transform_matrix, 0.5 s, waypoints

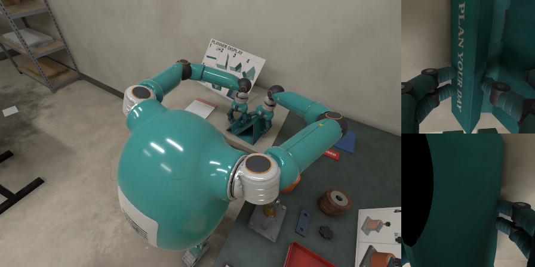R 507 -64 909, 0 14 -99, 1 -99 -14, 70, tips 0 -49 144, 12 39 146, -12 38 146. L 484 46 891, -1 -3 -100, 0 -100 3, 28, tips 0 23 145, 12 -23 147, -12 -23 147. Base. Camera -276 -271 1633, 55 41 -73, 63 -78 4
right matrix: 1.000 0.014 0.004 0.507 0.014 -0.990 0.138 -0.064 0.005 -0.138 -0.990 0.909; gripper: 0.070; thumb: 0.000 -0.049 0.144; index: 0.012 0.039 0.146; middle: -0.012 0.038 0.146
left matrix: 1.000 -0.002 -0.005 0.484 -0.002 -1.000 -0.031 0.046 -0.005 0.031 -0.999 0.891; gripper: 0.028; thumb: 0.000 0.023 0.145; index: 0.012 -0.023 0.147; middle: -0.012 -0.023 0.147
base: 0.000 0.000 0.000

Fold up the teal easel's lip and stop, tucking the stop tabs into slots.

right matrix: 1.000 0.014 -0.012 0.505 0.015 -0.991 0.134 -0.062 -0.010 -0.134 -0.991 0.889; gripper: 0.055; thumb: 0.000 -0.005 0.134; index: 0.012 0.001 0.136; middle: -0.012 0.002 0.137
left matrix: 1.000 -0.002 -0.007 0.486 -0.002 -1.000 0.016 0.047 -0.007 -0.016 -1.000 0.877; gripper: 0.027; thumb: 0.000 0.020 0.145; middle: -0.012 -0.022 0.147
